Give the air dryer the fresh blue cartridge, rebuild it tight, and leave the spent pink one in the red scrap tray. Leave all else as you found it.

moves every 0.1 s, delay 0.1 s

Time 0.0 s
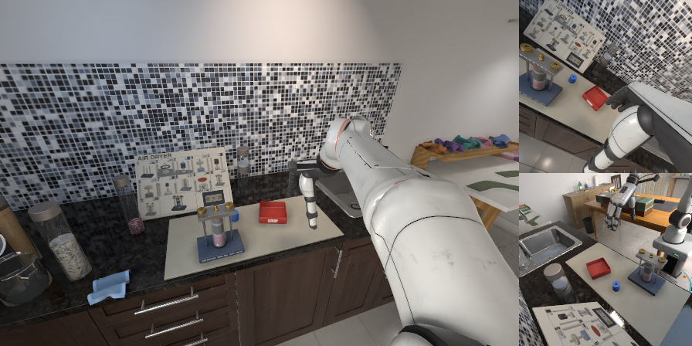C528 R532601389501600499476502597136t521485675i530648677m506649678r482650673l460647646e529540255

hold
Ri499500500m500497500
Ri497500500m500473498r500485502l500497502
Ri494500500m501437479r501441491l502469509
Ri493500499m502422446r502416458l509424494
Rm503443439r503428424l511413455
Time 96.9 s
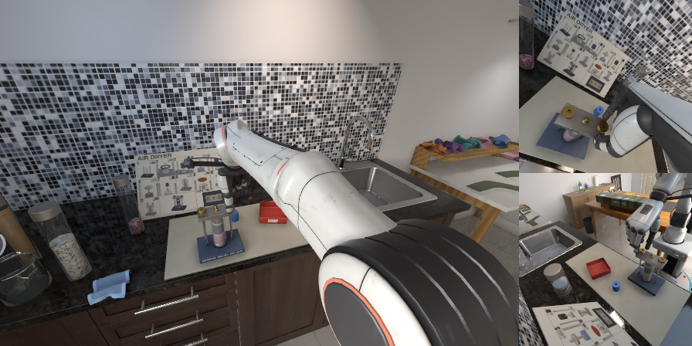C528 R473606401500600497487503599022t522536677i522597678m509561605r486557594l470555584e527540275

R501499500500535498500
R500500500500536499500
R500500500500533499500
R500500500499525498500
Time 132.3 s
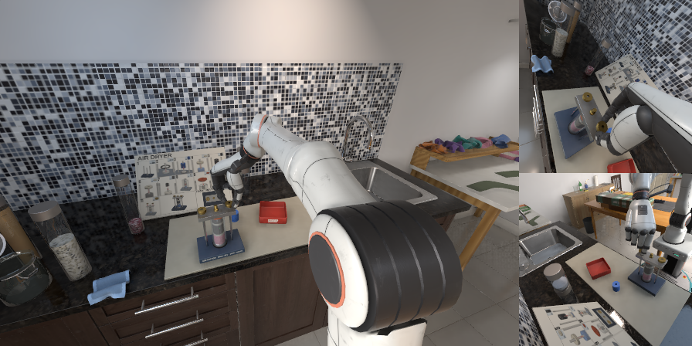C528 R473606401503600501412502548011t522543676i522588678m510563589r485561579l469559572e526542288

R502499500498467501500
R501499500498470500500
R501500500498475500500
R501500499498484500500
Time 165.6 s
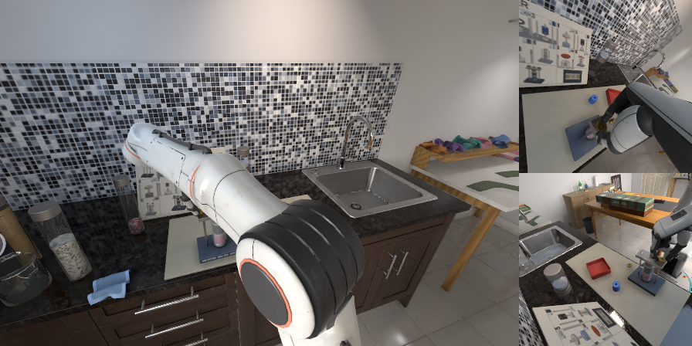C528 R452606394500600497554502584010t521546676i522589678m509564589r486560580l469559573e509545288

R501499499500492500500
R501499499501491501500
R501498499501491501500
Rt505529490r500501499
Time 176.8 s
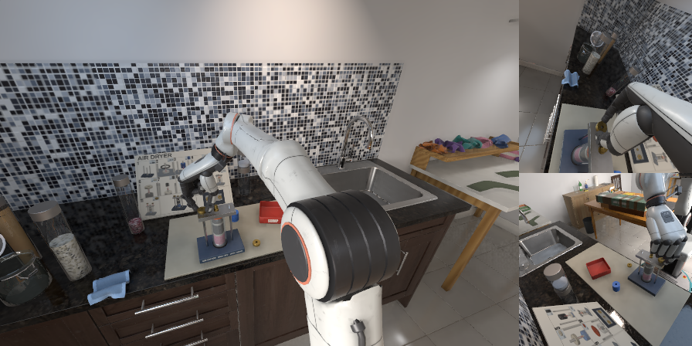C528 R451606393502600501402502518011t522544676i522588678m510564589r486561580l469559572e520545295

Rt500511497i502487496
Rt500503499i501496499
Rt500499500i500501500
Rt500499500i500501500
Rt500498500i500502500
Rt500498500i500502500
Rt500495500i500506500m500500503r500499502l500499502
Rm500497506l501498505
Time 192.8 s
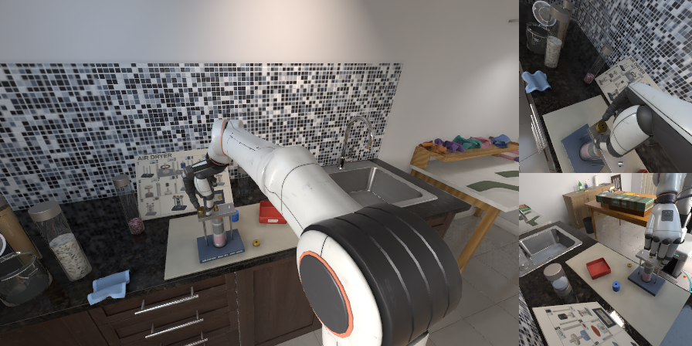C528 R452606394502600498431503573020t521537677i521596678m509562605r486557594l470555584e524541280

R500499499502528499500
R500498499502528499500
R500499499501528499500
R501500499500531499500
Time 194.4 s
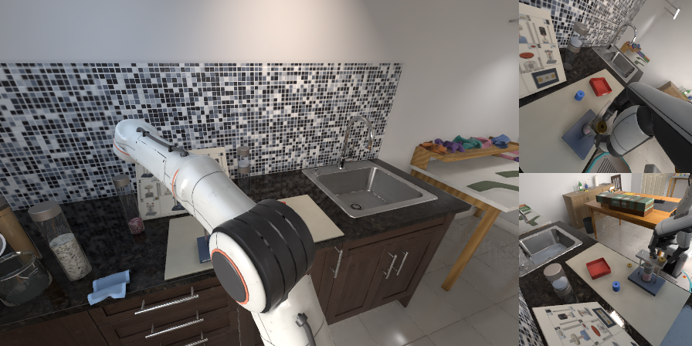C527 R452601393499600499583502555020t521537677i521596678m509562605r486557594l470555585e500546296

hold
Rt500505500i500496500
Rt500506500i500494500
Rt500506500i500494500
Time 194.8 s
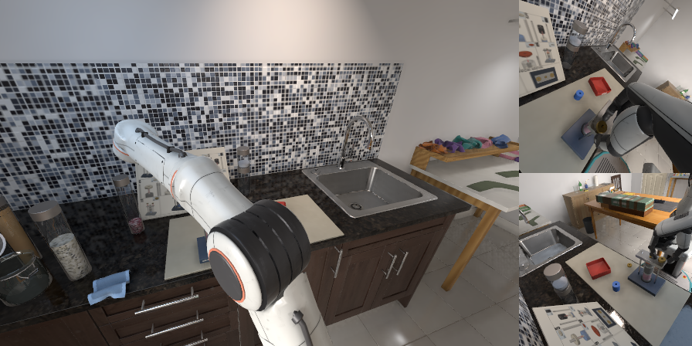C527 R452601393499600498583501555017t521539677i521594678m509562605r486557594l470555585e499547297

Rt500505500i500494500
Rt500501500i500498500
Rt500507498i501492498m500500498r500500498l500501499
Rt501514496i502486496m500499495r500500496l501500496
Rt502518494i503482494r500500496l501501496
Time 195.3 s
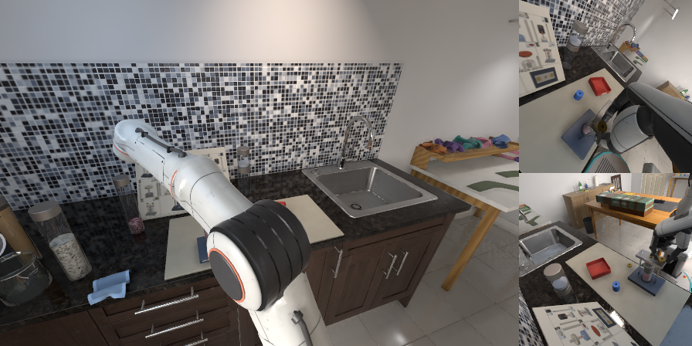C528 R452606394500600498583501555011t521543677i522589678m509562604r486557592l470556583e499552297

R501498499500499501500m500500495r500500496l501501496
R501498499500495501500t501518495i503481495m500500495r500500496l501501496
R502498499500490500500r500500496
R502498499500482500500m500500496r500501496l500501497
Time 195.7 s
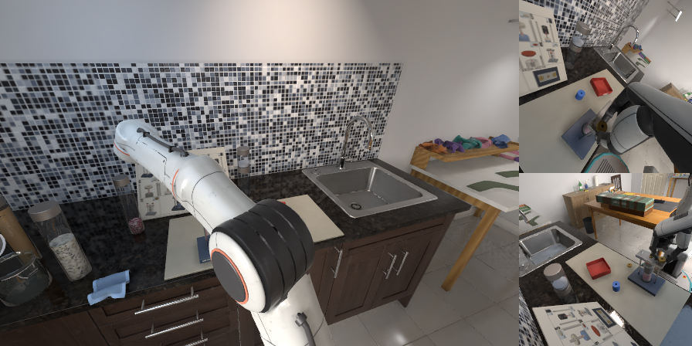C528 R452606394500600498579502562010t521544676i522589679m509561598r486557587l471557578e501550296

R501499500500474500500i503482494m500500496r500501496l500501497
R501498499500467501500
R502498499500463501500t502519495m500500496r499501496l500501497
R502498499501461502500
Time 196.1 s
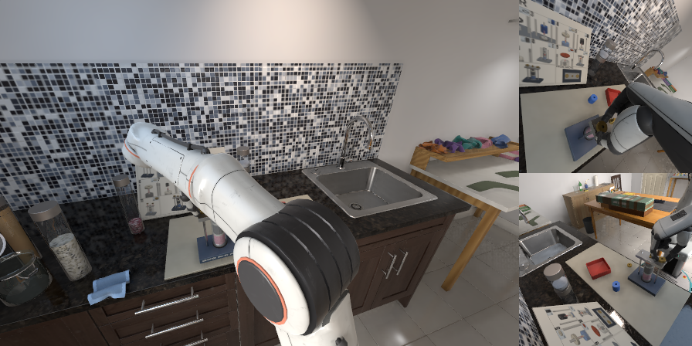C528 R452606394501600496548502588010t521544677i522588678m510562594r486558583l470558575e509546289

R501498499501461502500m500501497r499501497l500501498
R501498498501462502500
R501498499501464502500m500502498r500502498l500501499
R501498499501467502500
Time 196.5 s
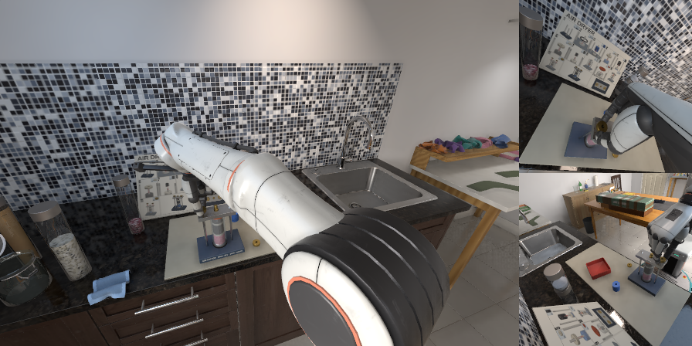C528 R452606394503600497492503600010t521544677i522589678m510563591r486559580l469559573e520541280

R501498499501470502500
R501498499500472502500
R501499500500472502500
R501499500500472502500
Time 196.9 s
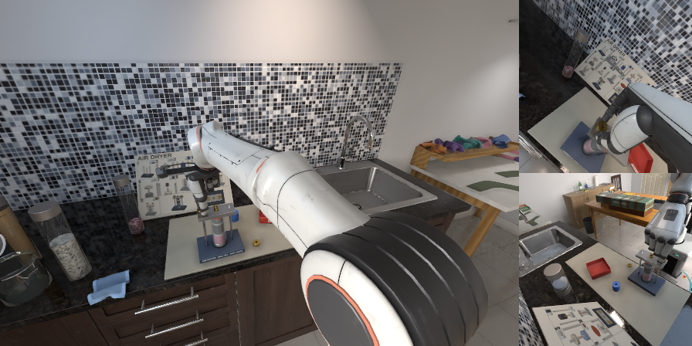C528 R452606394503600499443503582011t521544677i522589678m510564589r486560580l469560572e524541278

R501498499500472501500
R501499499499471501500
R501499499499471501500
R501499500499471501500t504518495r500501500
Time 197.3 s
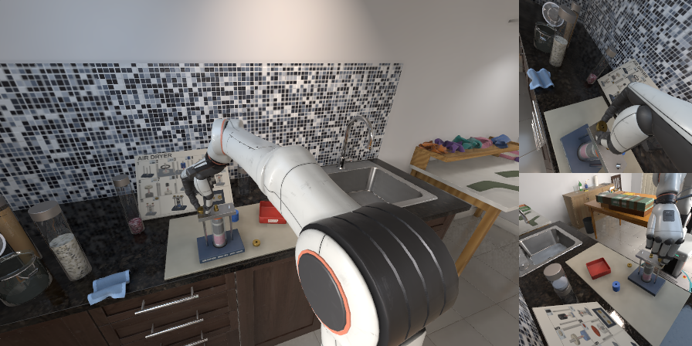C528 R452606394504600501414503551011t521544677i522589678m510564589r486560580l469560572e523542285

R501499500499472501500
R501499499499478501500
R501498499498486501500
R501498499498493501500
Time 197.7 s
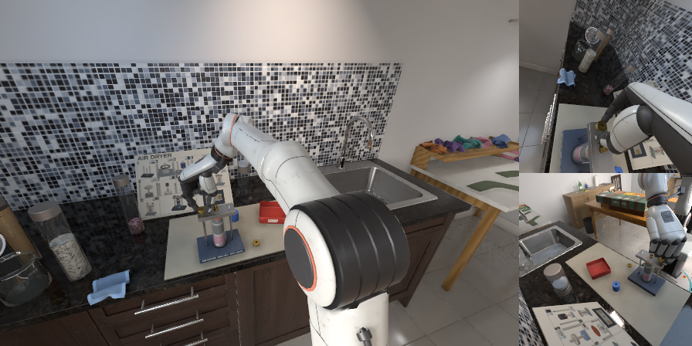C528 R451606394503600502402502522011t523544677i522589678m510564589r486561580l469560572e521544292

R501499499
hold
Rt501519495
Rt500515496i502486496
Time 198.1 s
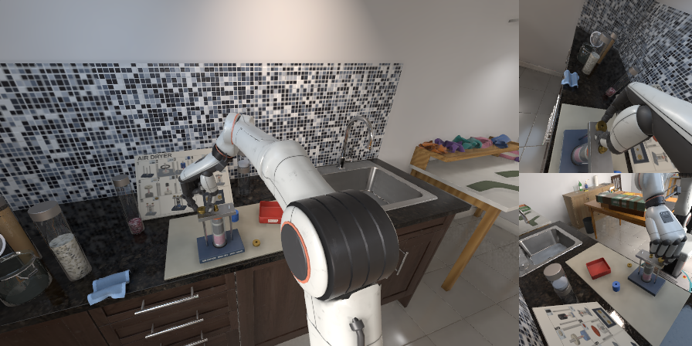C528 R451606394502600501402502518011t523544677i522589678m510564589r486561580l469560572e520545295

Rt500506499i501495499
Rt501499500i500501500
Rt501499500i500501500
Rt501498500i500502500
Rt501498500i500502500
Rt500495500i500505500m500499502r500499501l500499501
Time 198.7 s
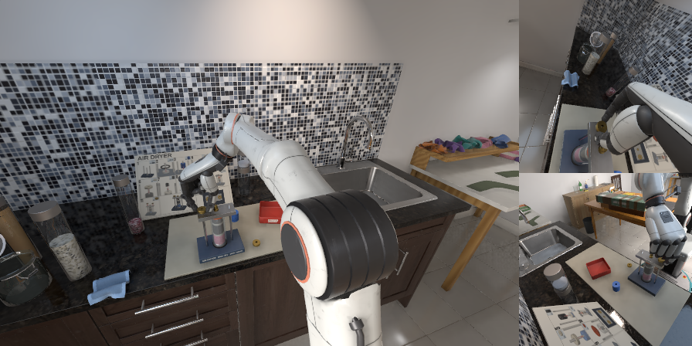C528 R451606394502600501402502518015t523541677i522591678m510564589r486561580l469560572e520545295

Rt499495500m500497505r500499502l501497504
Rm500496507r500497509l501496506
Rm499498510r500498506l501498507
Rm499500504r500499504
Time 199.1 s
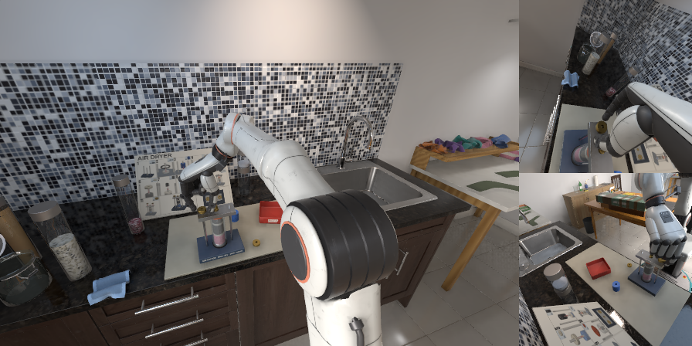C528 R451606394502600501402502518020t522537677i522596678m510560595r486558585l469556577e520545295

Rm499503507r500500503l500500503
Rt499500499m500502505l500500502
R501499499500504500500r500500503l500500502
R501499499500509500500m500500503r500500503l501500502
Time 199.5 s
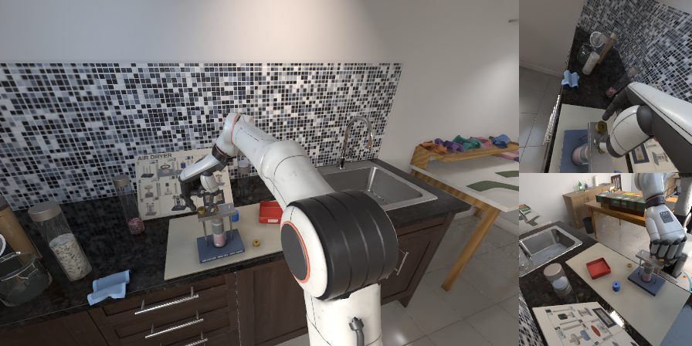C528 R451606394502600500402502520021t521536676i522596679m509562604r486558590l469556582e520545295

R501499498501517500500r500500503l501500502
R501499498501525500500r500500503l501500502
R501498498501529500500r500499502
R501498499501530500500
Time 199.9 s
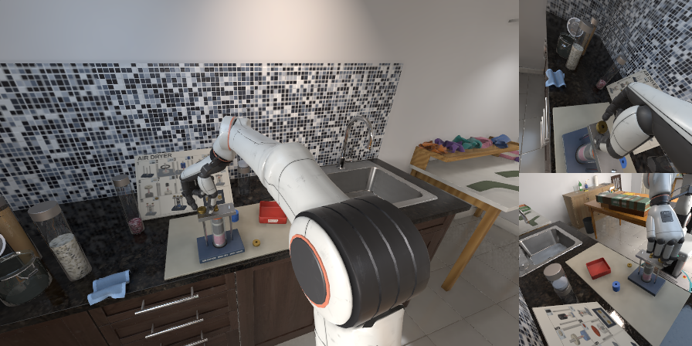C528 R452606394502600499415502552021t521536676i522596679m509562605r486558593l470556584e523542285

R500498498501529500500
R500498498501528499500
R501499499501528499500
R501499499501527499500
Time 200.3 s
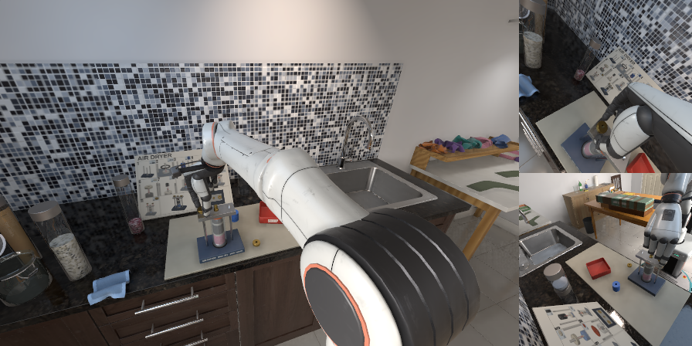C528 R451606394502600498441503581021t521536676i522596679m509562605r486557594l470556584e524541280

R501499499501528499500
R500499499501529499500
R500499499501531499500
R501499499501534499500
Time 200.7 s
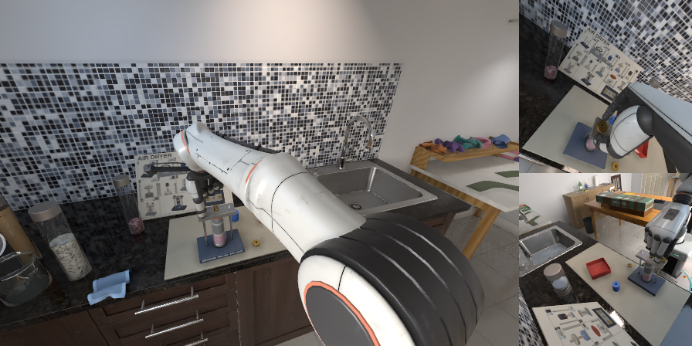C528 R452606394500600498488502599021t521536676i522596679m509562605r486557594l470556584e522541278

R501500499500538498500
R501500499500539498500
R500500500500539498500
R501499499499540498500
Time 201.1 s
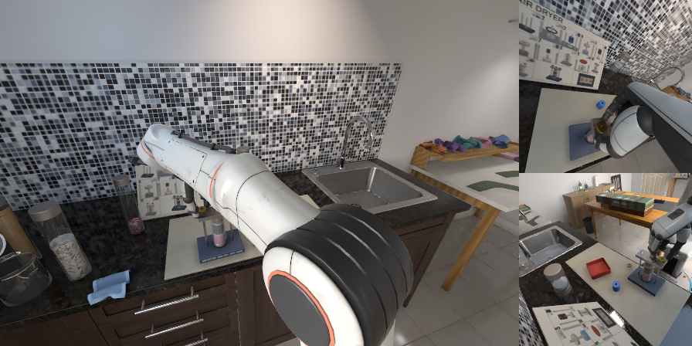C528 R452606394499600498538502592021t521536676i522596679m509562605r486557594l470556584e516542283

R500500499499538499500
R500501499499533499500
R501501499498525498500
R501501499498517499500
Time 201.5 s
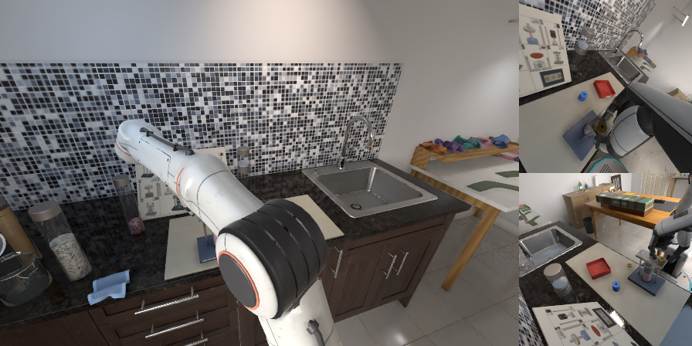C527 R452601393498600499582502557021t521536676i522596679m509562605r486557594l470556584e501546296

R501500499499509499500
R502500499499503499500
hold
Ri499500499
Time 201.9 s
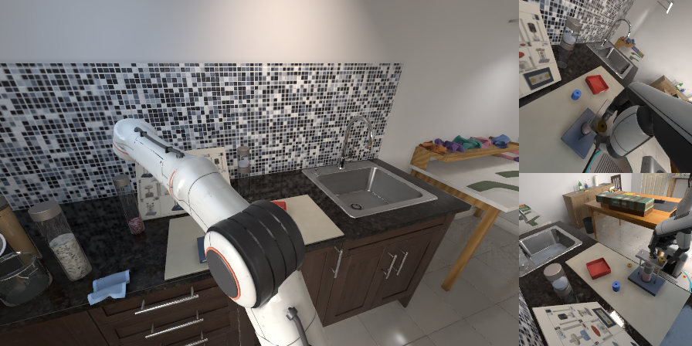C527 R452601393499600498587502550021t521536676i522596678m509562605r486557594l470556584e498548298

R501499499
Rt500504501i499495500
Rt500504500i500497500
Rt500504500i500496500
Rt500505500i500495500
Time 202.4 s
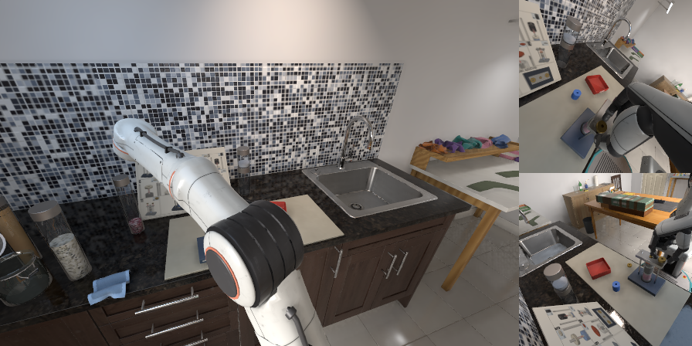C527 R452601393499600498587502550017t521539677i521593678m509562605r486557594l470556584e498548298

Ri500496500
Rt500504500i499500500
Rt500502499i500496499
Rt500508497i501490497m500500497r500501497l500500498
Rt501514496i503483495m500499495r500500496l500500496
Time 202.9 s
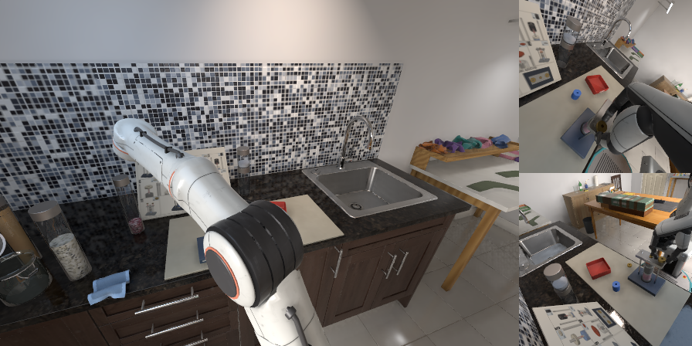C528 R452606393499600498587502550012t521543676i521590678m509562605r486557593l470556584e498553299

Rt501516496i503481495r500500496l501500496
R501499499500498500500t502516496m500500495r500500496l501501496
R501498499500495500500m500500495r499500496l501501497
R501498499500488501500i503483495r499500496l500501497
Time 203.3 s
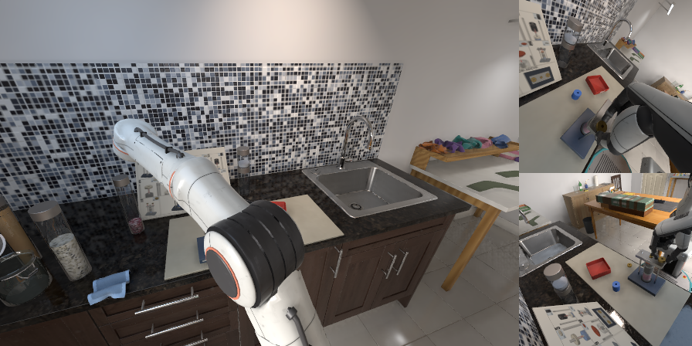C528 R452606393500600498585502553010t522544676i522589678m509562598r486557588l470557579e499552298

R501499499500480501500m500500496r500501496l500501497
R502499499501473501500m500500496r500501496l500501497
R501499500501467501500
R501498500501464501500m500500496r500501497l500501497
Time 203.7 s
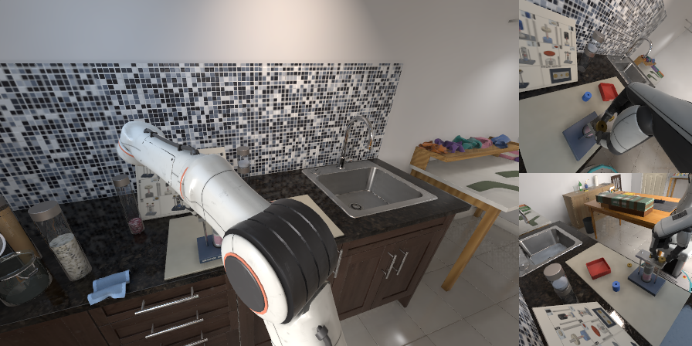C528 R452606394500600497563502577010t522544676i522589678m509562594r486558583l470558575e505548292

R501499499501464501500
R501499499501465501500m500501497r500502498l500501498
R501499499501464502500
R501499499500465502500m500502498r499502498
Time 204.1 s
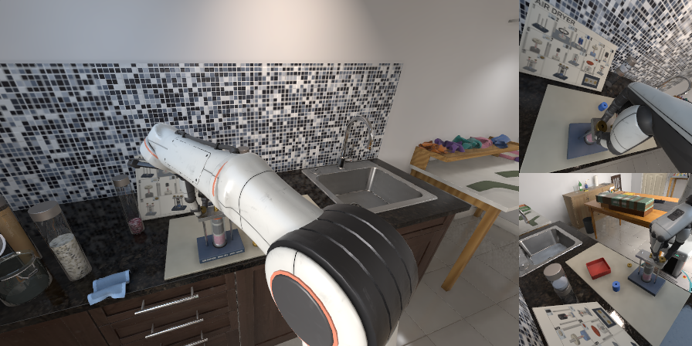C528 R452606394503600497506503600010t522544676i522589678m509563590r486559581l469559573e519541280

R501499499500467502500
R500499499500468502500
R501499499501470502500
R501499499501472502500
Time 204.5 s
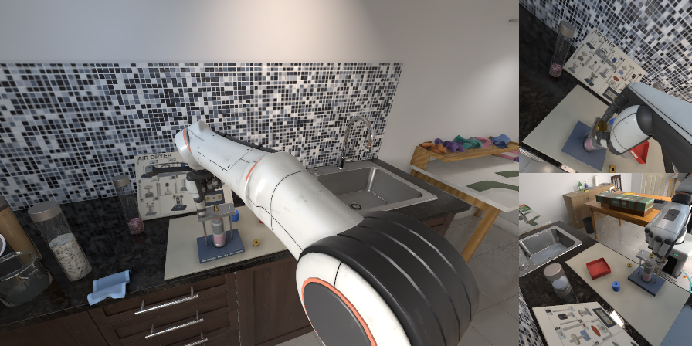C528 R452606394504600498464503593011t522544676i522589678m509564589r486560580l469559572e523541278

R501499499500473502500
R501499499499473502500
R501499499499472501500
R500499499500472501500
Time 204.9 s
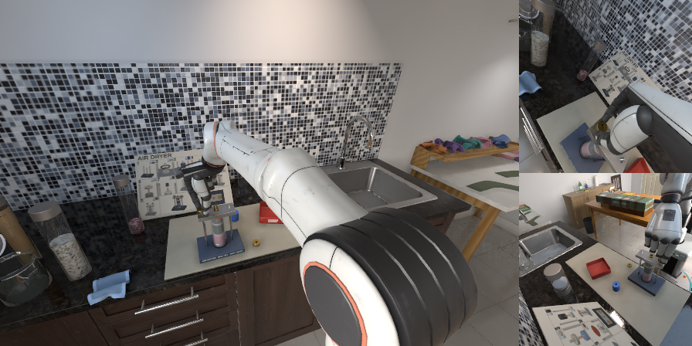C528 R452606394504600500425503566011t522544676i522589678m509564589r486560580l469559572e523541282

R500499499499471501500
R501499500499471501500
R501499500499472501500
R501499499499479501500
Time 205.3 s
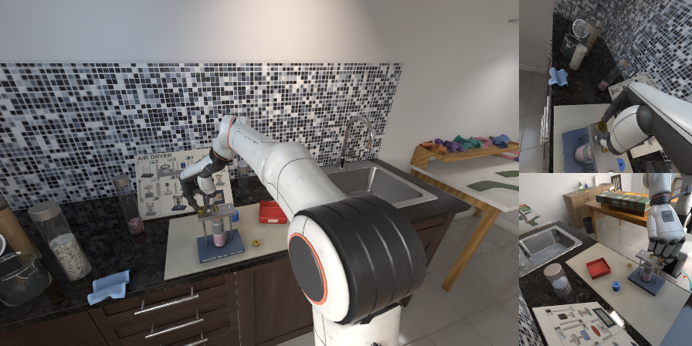C528 R451606394503600502404502527011t522544676i522589678m509564589r486560580l469559572e521544292

R501499499499487501500
R501499499499493500500
Rt500515496i502484495r500501499
Rt500509498i501489497l500500499
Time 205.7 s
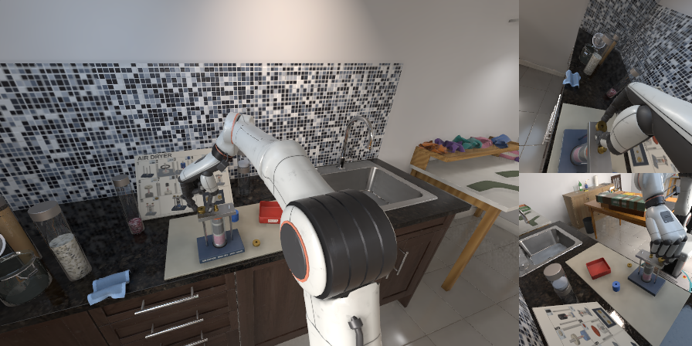C528 R451606394502600501401502515011t522544676i522589678m509564589r486560580l469559572e520546296

Rt499506499i500493498
Rt500505498i501494498
Rt500503499i501497499
Rt500501500i501500500l500500501
Rt500499500i500501500
Rt500499500i499501500
Rt500498500i499502500l501500500
Rt500496500i500504500
Rt500495500i500505500m500498507r500498506l501499502
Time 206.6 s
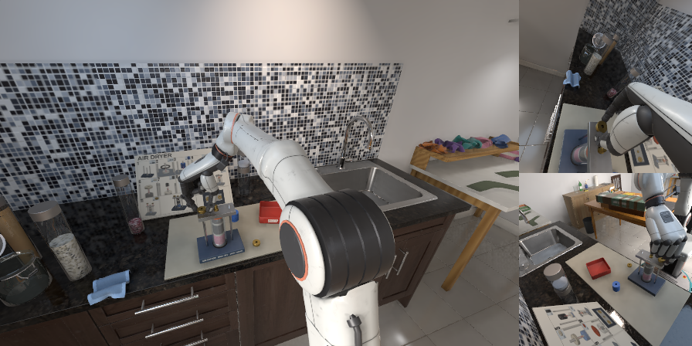C528 R451606394502600501401502515015t522541677i521592678m509564589r486561579l468559572e520546296

Rm500499506r500498505l501497508
Rm499498511r500497510l501498505
Rm499500506r500499505l501498508
R501499499500503500500t499500500m500501506l501499506
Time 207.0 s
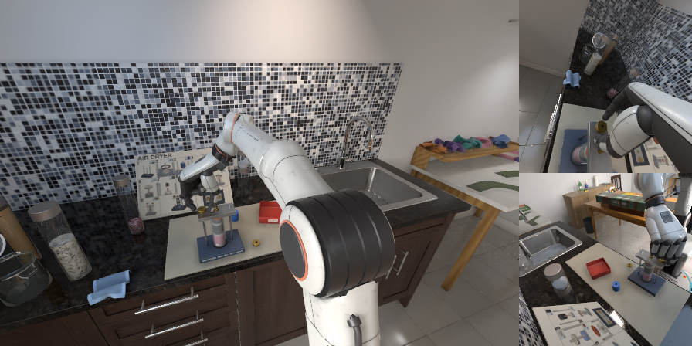C528 R451606394502600501401502515021t522537677i522596678m509562596r486559585l469557578e520546296

R501499499500507500500m500501505r500500503
R501498498500515500500m500500503
R501498498500524500500m500500503r500500503
R501498498501529500500m500500502r500500503
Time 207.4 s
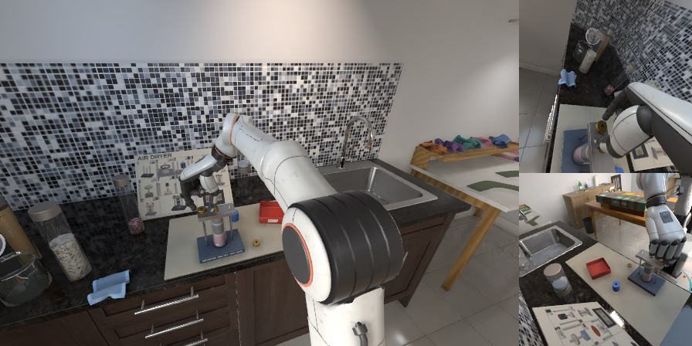C528 R452606394503600500405503532022t521537677i522597678m509562603r486558591l470556584e521543290

R501499498501530500500
R501499498502529500500m500500502r500499502l500500501
R501499499502529500500
R500498498501528500500
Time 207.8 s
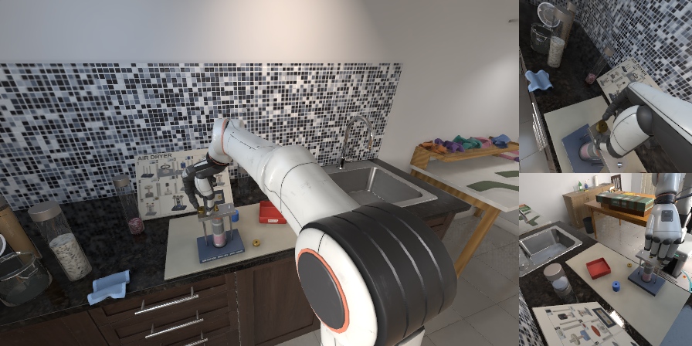C528 R452606394502600499429503570021t521537677i522597678m509562605r486557594l469556584e524541280

R500498498501528499500l501500500
R500498499501528499500
R501499499501529499500
R501499499501530499500
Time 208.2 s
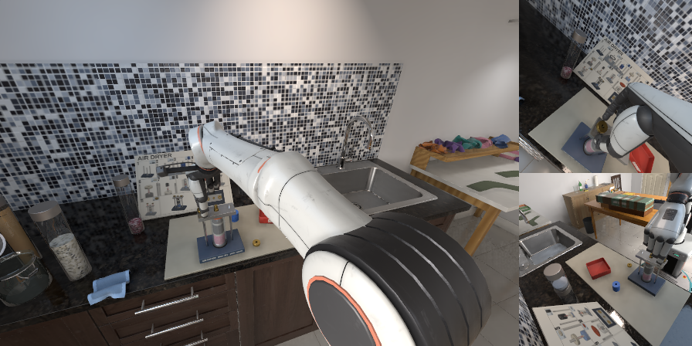C528 R452606394501600498460503592021t521537677i522597678m509562606r486557594l470556585e524541277

R500499499501533499500
R500500499500536499500
R501500499500538498500
R501499499500539498500
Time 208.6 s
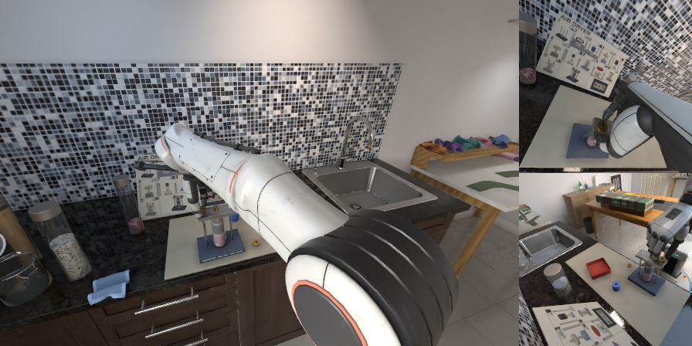C528 R452606394499600498509502600021t521537677i522597678m509562606r486557594l470556585e520541280

R500499499499540498500
R500500499499540498500
R500501500499535499500
R500501499499529499500
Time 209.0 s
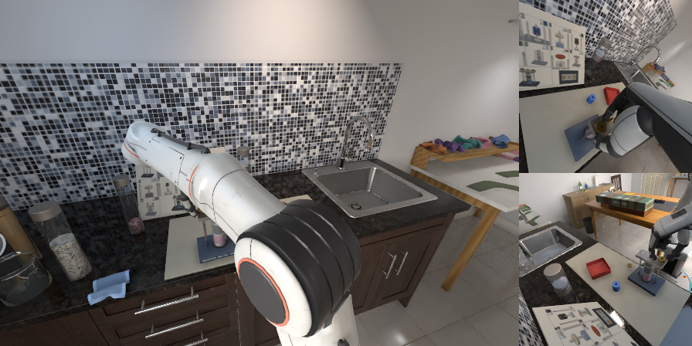C528 R452605394499600499565502576021t521537677i522597678m509562606r486557594l470556585e507546290

R501501499498521499500
R501501499498513499500
hold
hold
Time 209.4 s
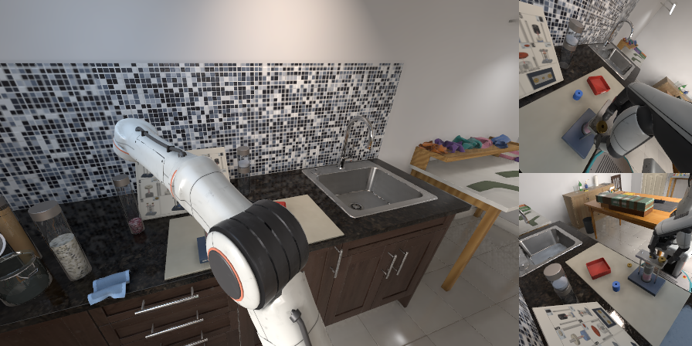C527 R452601393498600499586502551021t521537677i522597678m509562606r486557594l470556585e499547298

Ri499499500
Rt500505500i499495500
R501499499500501500500i500494500
Ri500494500
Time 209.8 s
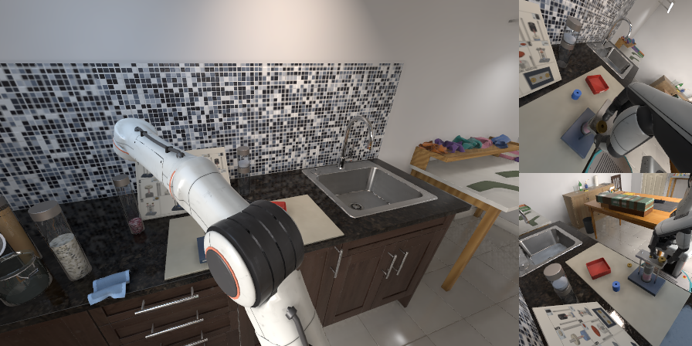C527 R452601393499600498587502550018t521539677i521594678m509562606r486557594l470556585e498548298

Rt500504500i501494500
Rt500504500i500499500
Rt500504500
Rt500502499i501493498m500500499
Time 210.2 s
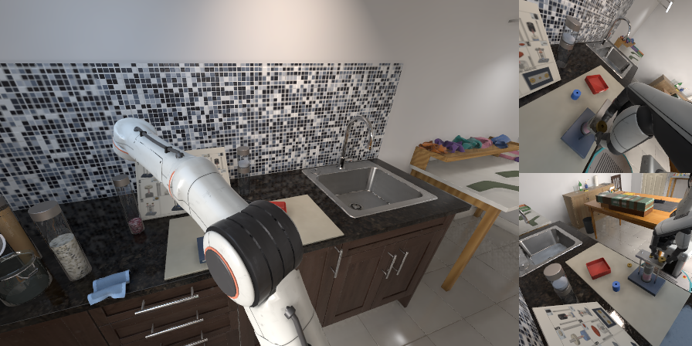C528 R452606393499600498587502549012t521543677i522591679m509562606r486557594l470556585e498553299

Rt501508497i502486496m500500496r500501497l500500497
Rt501514495i503480494m500499495r500500496l501500496
Rt501516495i503480494m500500495r500500496
R501499499500497500500m500500495r500500496l501501496
R501499499500493500500t501516496m500500495r500500496
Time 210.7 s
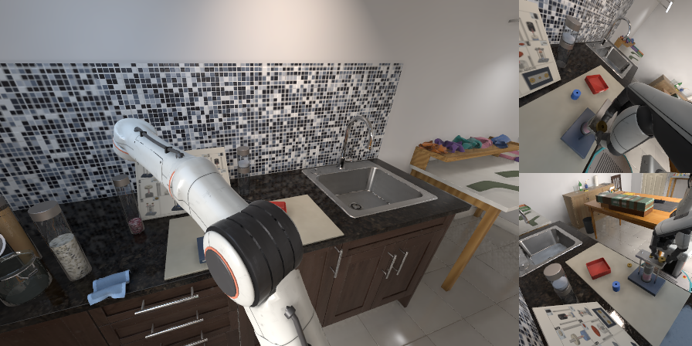C528 R452606394499600498586502551010t521544676i522588678m509562600r486557589l470556580e498553299

R501498499500487500500m500500496r500500496l501501497
R501498499500479501500m500500496r500501496l500501497
R501499499500472501500i503482495m500500496r500501496l500501497
R502498499501467501500
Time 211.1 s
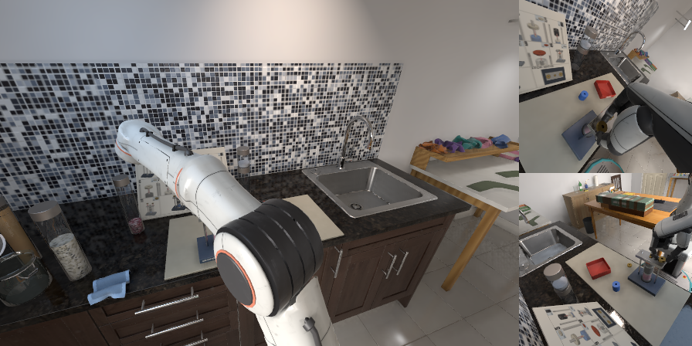C528 R452606394500600496567502574010t521544676i522588678m510562594r487558584l470558576e505548292

R501498499501465501500t502516496m500500496r499501496l500501497
R501499498501464501500
R501499499501464502500m500501497r499501497l500501498
R501499499501464502500m499502498r500502498l500501499
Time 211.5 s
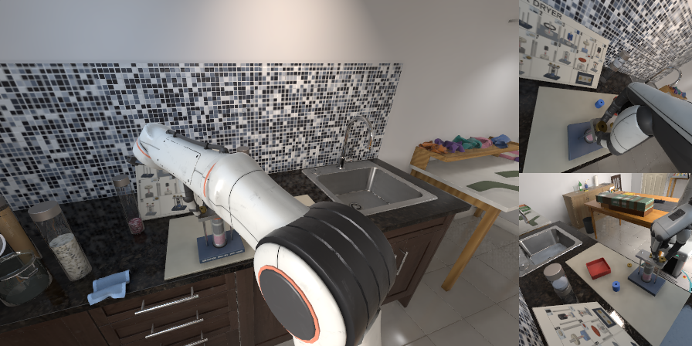C528 R452606394502600497519503598010t521544676i522588678m510563590r486558581l469559573e517542282

R501499499501465502500
R501499499500466502500
R501499499500468502500
R501499499500471502500
